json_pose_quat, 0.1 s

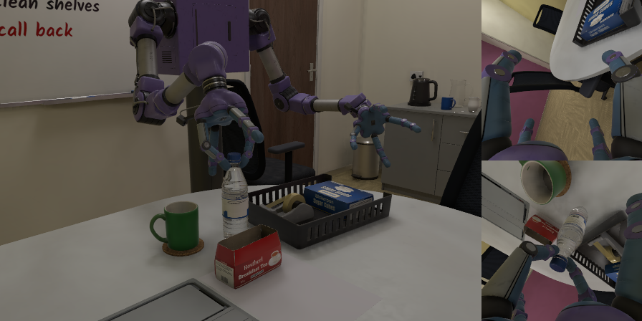R 735 -400 195, 47 -8 -88, 18 98 0, 20, tips 0 -21 178, 141 0 161, 0 19 178, -143 0 160. L 708 276 153, 81 -51 -29, -57 -78 -24, 195, tips 0 110 179, 110 0 179, 0 -110 179, -110 0 179. Camera 1499 -977 456, -76 60 -26, 62 78 -2
{"right": {"position": [0.735, -0.400, 0.195], "rotation": [0.248, 0.088, 0.965, -0.021], "gripper": 0.020, "thumb": [0.000, -0.021, 0.178], "index": [0.141, 0.000, 0.161], "middle": [0.000, 0.019, 0.178], "ring": [-0.143, 0.000, 0.160]}, "left": {"position": [0.708, 0.276, 0.153], "rotation": [0.089, 0.738, -0.318, 0.589], "gripper": 0.195, "thumb": [0.000, 0.110, 0.179], "index": [0.110, 0.000, 0.179], "middle": [0.000, -0.110, 0.179], "ring": [-0.110, 0.000, 0.179]}}

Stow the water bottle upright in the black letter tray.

{"right": {"position": [0.736, -0.400, 0.209], "gripper": 0.005, "thumb": [0.000, 0.002, 0.163], "index": [0.133, 0.000, 0.167], "middle": [0.000, -0.014, 0.155], "ring": [-0.135, 0.000, 0.166]}}
